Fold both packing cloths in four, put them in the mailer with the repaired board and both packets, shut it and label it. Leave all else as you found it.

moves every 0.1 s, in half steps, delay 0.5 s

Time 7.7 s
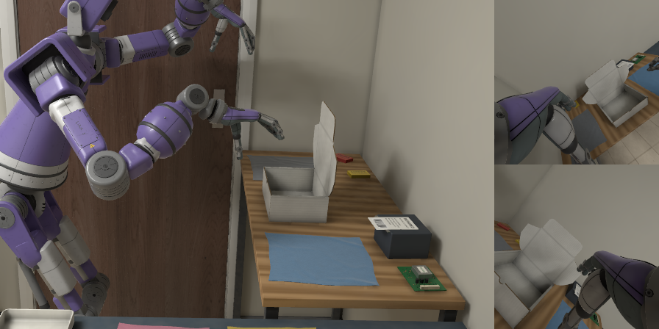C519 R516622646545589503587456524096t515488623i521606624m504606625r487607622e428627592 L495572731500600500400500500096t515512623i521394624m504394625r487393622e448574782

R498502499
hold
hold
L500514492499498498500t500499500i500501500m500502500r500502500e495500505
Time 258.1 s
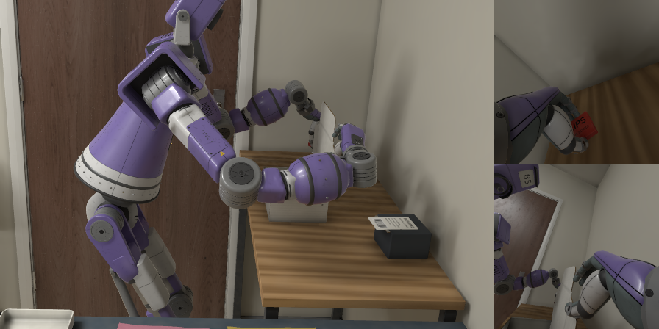C519 R568618646477551583526421555042t515518624i521575625m504575625r488576621e506622579 L577659781503600501410503457039t515482624i521428625m504428625r487428621e487642764

L459492453500516500500
L459490453501514502500
L461492452499514502500
L462496450498514501500t498482496
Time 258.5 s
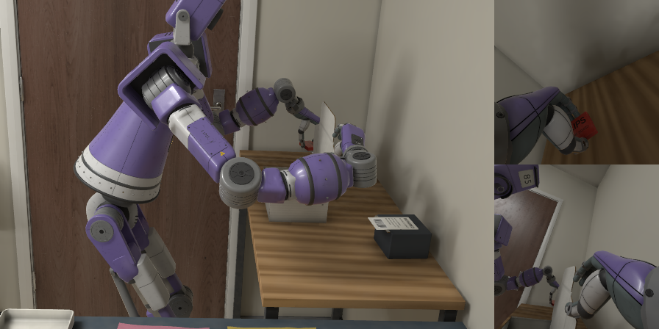C519 R568618646477551583526421555042t515518624i521575625m504575625r488576621e506622579 L568657773503600502406503467039t515482624i521428625m504428625r487428621e479645765

L464496451500512500500
L464494450500512500500
L468494450498512501500
L470496448499512502500
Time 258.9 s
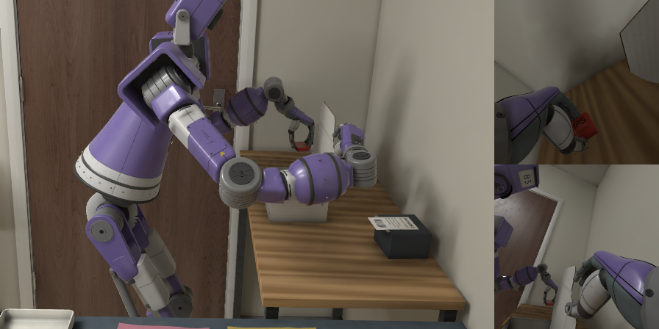C519 R568618646477551583526421555042t515518624i521575625m504575625r488576621e506622579 L559655763503600501403503478039t515482624i521428625m504428625r487428621e472647765

L474496447501512502500
L478496448500512500500
L484496446498512501500t501482496
L488496445498512501500
